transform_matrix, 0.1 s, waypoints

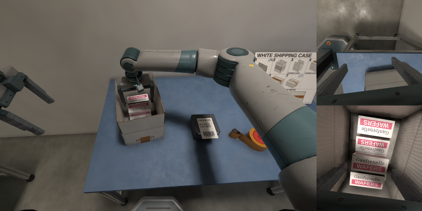R 612 104 906, 9 2 -100, -22 98 0, 128. L 428 408 1047, 5 -20 -98, 97 22 0, 128. Base. Head 0 50. Camera 133 3 1455, 64 0 -77, 0 -100 0
right matrix: -0.971 -0.222 0.090 0.612 -0.221 0.975 0.020 0.104 -0.092 -0.001 -0.996 0.906; gripper: 0.128
left matrix: -0.218 0.975 0.048 0.428 0.954 0.223 -0.201 0.408 -0.206 0.002 -0.978 1.047; gripper: 0.128
base: 0.000 0.000 0.000
head: -0.001 0.874

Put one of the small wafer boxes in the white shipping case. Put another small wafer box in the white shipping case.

right matrix: -0.974 -0.210 0.088 0.611 -0.210 0.978 0.014 0.104 -0.089 -0.005 -0.996 0.951
left matrix: -0.218 0.975 0.048 0.428 0.954 0.223 -0.201 0.408 -0.206 0.002 -0.978 1.046
head: -0.004 0.874
